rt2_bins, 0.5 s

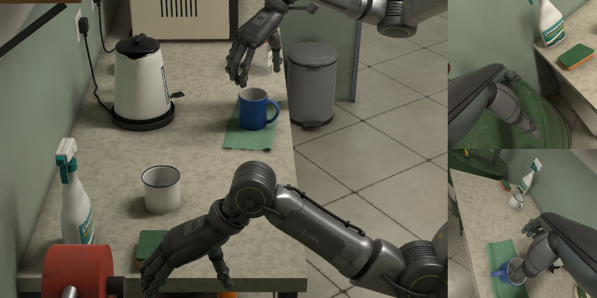R 588 -433 1084, 0 -1 -100, 77 64 0, 102, tips 17 -4 148, 26 115 149, 5 115 149, -15 116 145, -33 115 126. L 728 266 1012, 0 0 -100, -100 0 0, 114, tips 18 13 147, 25 -124 148, 5 -124 149, -15 -125 145, -33 -123 122. Camera 633 1279 1932, 2 -85 -53, -100 -2 -2

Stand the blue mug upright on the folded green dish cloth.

0 128 130 130 128 128 128 28 128 128 128 128 128 128 128 128 128 128 128 128 128 128 128 128 128 128 128 128 128 0 128 128 128 128 128 128 128 128 128 128 128 128 128 128 128
